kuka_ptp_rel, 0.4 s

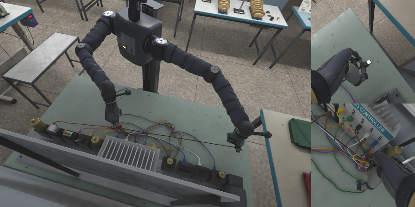R joints 86 -19 -92 59 -105 62 -136, 478 282 85, -22 0 -97, 74 66 -17, 43, tips 16 7 118, 15 86 119, 6 43 74, -10 41 66, -22 40 59. L joints 96 100 -109 44 -95 79 -28, 165 883 59, 38 40 -83, 82 27 50, 5, tips 18 -33 106, 18 -60 108, 7 -45 63, -10 -44 55, -22 -42 51. Torso joints 650. Base. Camera 684 677 862, -46 -34 -82, -65 76 5

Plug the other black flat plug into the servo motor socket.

R: PTP_REL {A1 0.09, A2 -0.30, A3 -0.09, A4 -0.43, A5 0.03, A6 0.21, A7 -0.17}
R: GRIP(42.1)
L: PTP_REL {A1 0.00, A2 -0.25, A3 -0.03, A4 -0.41, A5 0.10, A6 0.03, A7 -0.18}
L: GRIP(0.0)
